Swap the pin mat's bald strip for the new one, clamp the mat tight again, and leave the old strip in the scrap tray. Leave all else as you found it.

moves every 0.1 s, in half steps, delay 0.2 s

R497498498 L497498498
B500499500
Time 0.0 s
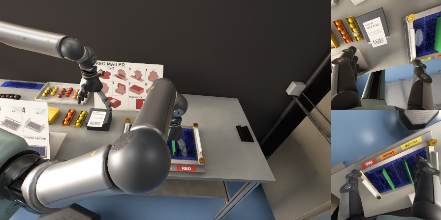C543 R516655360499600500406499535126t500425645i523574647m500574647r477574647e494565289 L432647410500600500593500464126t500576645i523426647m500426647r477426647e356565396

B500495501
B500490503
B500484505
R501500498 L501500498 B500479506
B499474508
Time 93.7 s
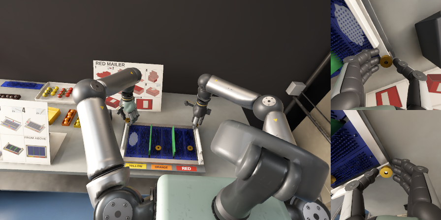C543 R561691429500600495542505591032t500474645i523524647m500524647r477524647e605602373 L465689429500600495414503551033t500526645i523476646m500475647r477477647e448595362

R500498493500486500500t500505500i500495500m500499499r500496500 L499498498500486500500t500501500i500504500m500501500r500504500
R501500495501476502500t500513495i500494498m500490497r500494498 L499498498501476502500t500499500i500499500r500501500
R501500495499456503500t500526487i500487495m500482493r500487495 L498498497500456504500t500485494i500506498m500509497r500506498
R502498496499434503500t500531482i500485493m500477491r500485493e488484496 L500498496500434504500t500472487i500513495m500516494r500513495
R503498498500416504500t500523488i500492496m500479493r500491496 L501498497500416504500t500465480i500518493m500522492r500517493
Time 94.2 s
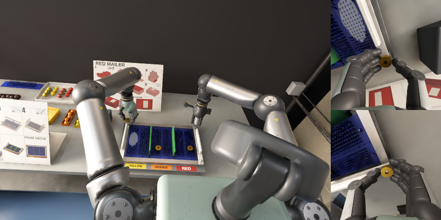C543 R561691429500600495528504596025t500480645i523516646m500523647r477516646e605602373 L465689429500600495408502539028t500523645i523481646m500478647r477483647e447596362

R503496501500406504500t500519491i500498500m500477493r500498500 L502496496500406504500t500473486i500510496m500521493r500510496
R504496502500400504500t500520491i500501501m500475492r500502502 L508496498501400506500t500478489i500503499m500524492r500504499e505506504
R501496502499396505500t500522490i500500501m500474492 L508496498501398506500t500478489m500526491r500499501e508500505
R501496502499396505500t500521490m500476492 L509496499501400506500m500527491e509498504
R501498502500396504500t500518492i500501501m500477493e490496499 L507496500501398506500t500478489m500526491r500498501e510502506
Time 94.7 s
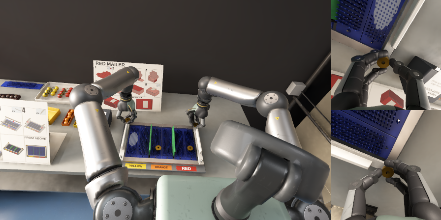C543 R562691428501600496444504582022t500484643i523505642m500524647r477506642e604596371 L464689428500600495412498452023t500516643i523496641m500475647r477497641e445599362

R498498501500398504500t500516493i500502501m500482495r500502501e494506501 L507496500500398507500t500480490i500499501m500524492r500497501e511500507
R498498501499398505500t500514494i500503501m500483495r500503501e492506502 L505496501500398507500t500481491i500498501m500523493e511502507
R498498501500396504500t500513495i500503501m500481494r500504501e489506502 L505496501501396506500t500482492m500522493r500497501e510502508
R497498499500404504500t500512495i500503501m500480494e489506502 L503496501501406506500t500483492i500498501m500520494r500499500
R497498499499438503500t500511496m500481494 L500496500499440503500i500498501
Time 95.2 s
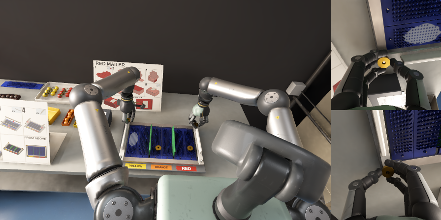C543 R563691429500600496400500500023t500484644i523507643m500524648r477507643e604594371 L465689428500600496489496401023t500517644i523494642m500476647r477495642e444599362

Rr500499500 Lt500484493m500519495r500500501
Lr500499501
R498498497t500513495
Rt500510496m500486496 Lt500488495m500514496
R498496497500502500500t500503499m500495499r500501500 L498496501t500496499m500505499
R497496495500504500500t500499500m500501500 L498496501500504500500t500500499m500499500
R495494496500508500500i500501500r500502500 L498494501500510500500t500500499i500499500
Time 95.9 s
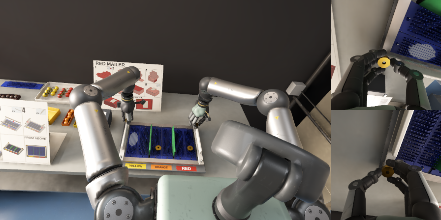C543 R563691429500600496407498464023t500483644i523509644m500524648r477509644e603594370 L466689428500600496525496403024t500517644i523492643m500476647r477493643e444600362

R495494496500516500500i500502500m500501500r500502500 L498492501500518500500t500499499i500498500m500498500r500499500
R495492496502536499500t500500499i500502500m500502500r500502500 L501490502500536500500t500499499r500498500
R497492495501558497500t500499499i500504500m500504500r500504500 L503490501501558497500t500501499i500496500m500496500r500496500e519484505
R498494497501580497500t500497499i500509501m500505499r500509501 L502492499500580496500t500504500i500491502m500495500r500490502e518480503
R498496497501594497500t500496499i500511502m500502499r500510502 L501496497500594496500t500504500i500489503m500497500r500487503e518482503
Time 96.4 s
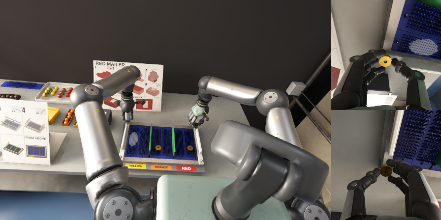C543 R562690429500600496402499478029t500478645i523510644m500525648r477511644e603594371 L465688429500600495511495401029t500521645i523491643m500475647r477492643e445599362

R501498497501600497500t500496499i500509502m500499499r500509502e497518507 L502498499500600496500t500504500i500490503m500500499r500488503
R502500499500600496500t500497500i500506502m500497500r500506502e489508502 L502498499500600496500i500493502m500502499
R502498499500600496500t500499501i500504501m500496500r500504501e489506502 L502498496499600494500t500501500i500495501m500503500r500495501e508500502
R501498497501602497500e494504501 L501498495500602493500m500503500
R503498498501600497500e497504502 L501498495501598495500m500503500e505502504
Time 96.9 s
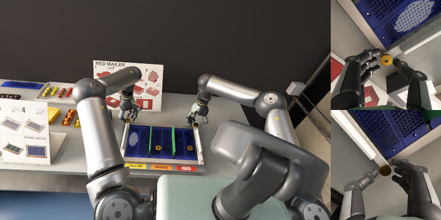C543 R561690429500600496420503560036t500474644i523522646m500527647r477522646e604597372 L465688429500600495431496427037t500526645i523479646m500472646r477479646e448593362

R503498498501600497500t500501500e495510503 L502496496500600496500e506508506
R503500498501600497500 L502500496500600496500
R503502498500596496500 L501502497500596496500e506506506
R502506496500572496500 L503502498501572497500
R500508496501546497500 L502508496499546498500e507512508
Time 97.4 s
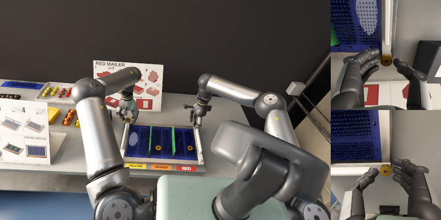C543 R561690429500600496504504600033t500473645i523524646m500524647r477524646e604599372 L465688429500600496401501515034t500526645i523476646m500475646r477476647e448593361

R502504496502524499500 L501504497500522500500e506512506
L501500497500506500500
hold
L501498497500500500500
R501500497 L501498497
